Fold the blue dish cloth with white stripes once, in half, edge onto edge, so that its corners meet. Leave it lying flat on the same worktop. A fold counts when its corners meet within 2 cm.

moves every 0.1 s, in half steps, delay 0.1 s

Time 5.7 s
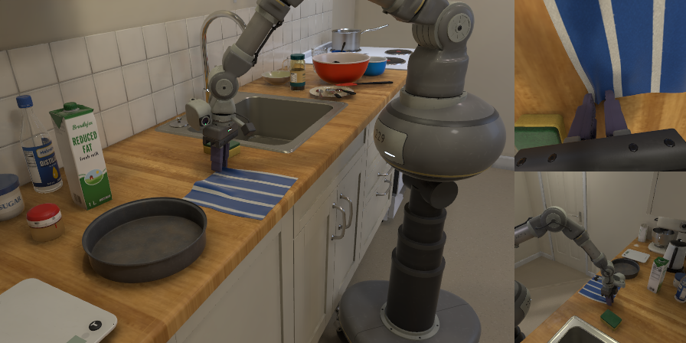C525 R469618505487599506455500411011e534498505

R500502500500500500495
R498502499500500500495
R498502499500500500495
hold
hold
hold
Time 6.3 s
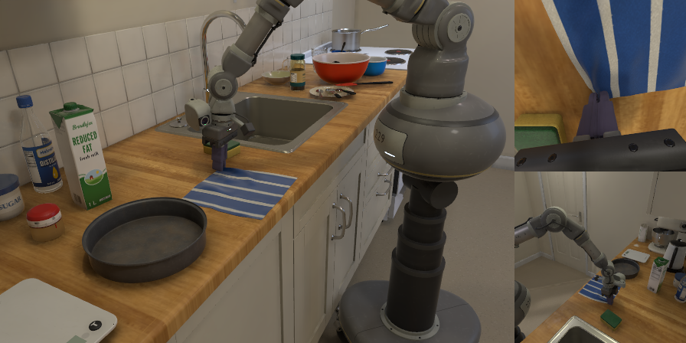C525 R469618505488599506455500411003e534498505

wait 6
R502488501503500505500
R504472499505500510500
R512454496508500515500
R524442491510500516500
R536434487511500518500
R551432481512500521500
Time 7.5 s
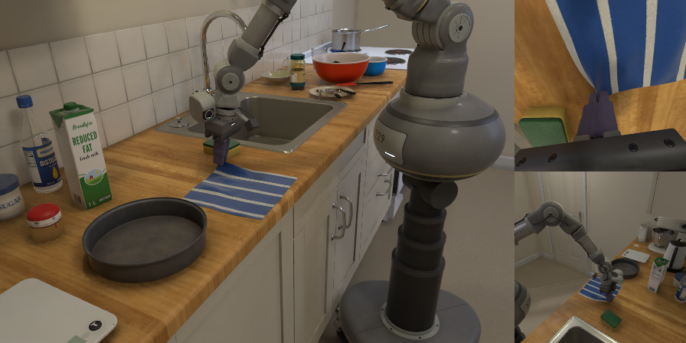C525 R470613504481598509455500411003e538492501

R563438474511500523500
R575450472513500523500
R581468470513500523500
R585486467513500523500
R583504466513500525500
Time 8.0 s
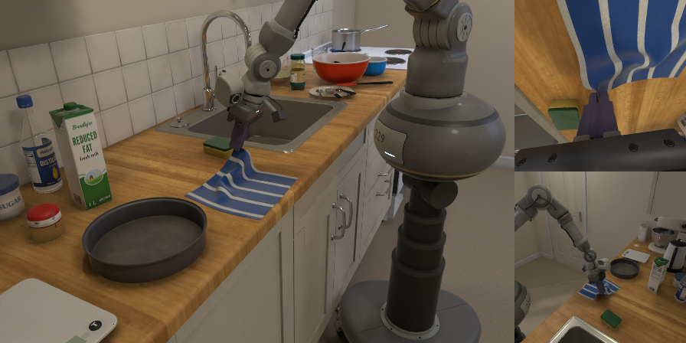C525 R483601499466592517455500411003e555480486

R578522469513500523500
R565534475513500523500
R555544480514500521500
R538546487512500521500
R526546492511500518500
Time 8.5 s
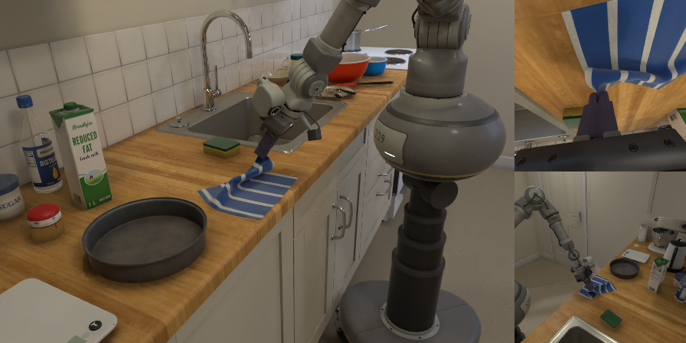C525 R498605493451584524455499411003e572487463

R515540494508500515500
R508534494506500513500
R503522497
R503512499
hold
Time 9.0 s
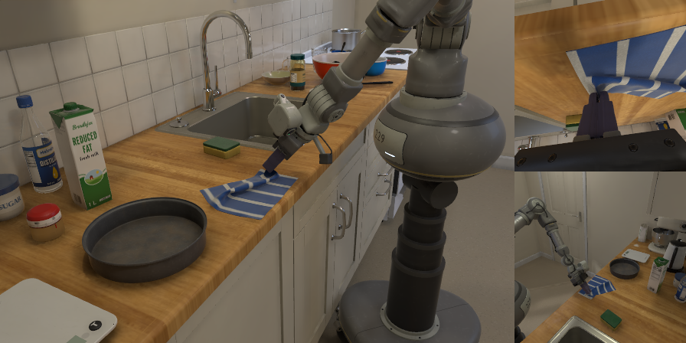C525 R501613492443577529455500411003e580501450

hold
hold
R500500500500500500517
hold
hold
hold
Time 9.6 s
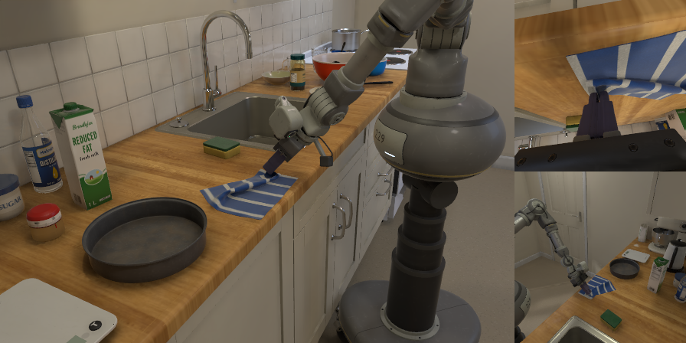C525 R501614492442576529455500411004e580502449

R500498500
R501490498
R501478496501498498503
R498462493501494496500
R489450488503486492500
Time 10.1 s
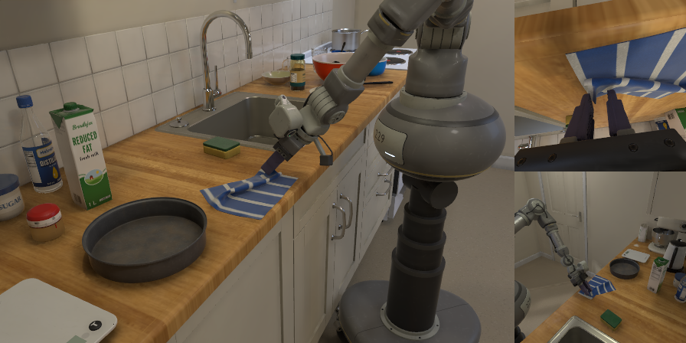C525 R501613491442576529455500411023e581501450

R474444483508464484500
R459446478511442472504
R443454475514424465500
R433466474513416460500
R425478471513414460500
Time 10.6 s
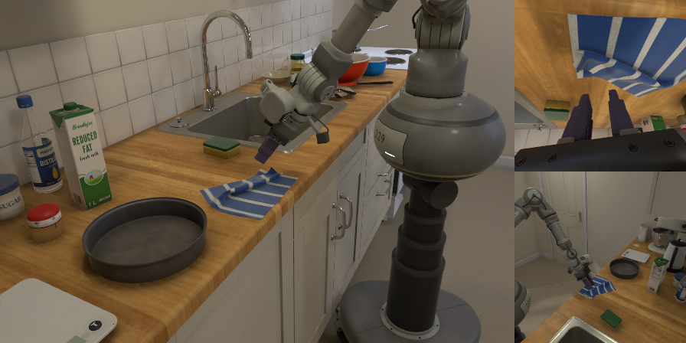C525 R496603488447583518482510402027e574485463

R420486467513414460503
R418494469513414462500
R420502469511414461500
R421512472511414461500
R423520472511414459500
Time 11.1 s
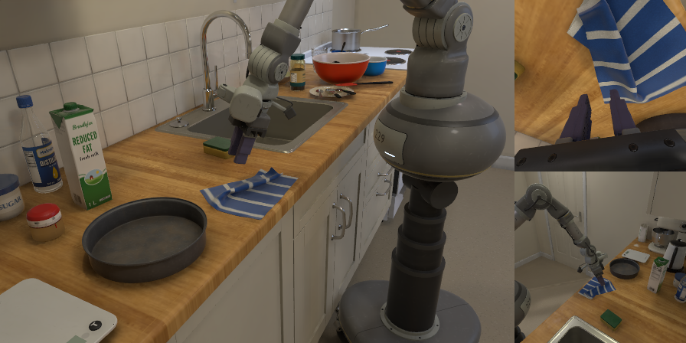C525 R481602481467594502544517412030e549479497

R427530472511414459500
R433540474509418461500
R444546479507434466500
R456546486504452476500
R470540490502474486500
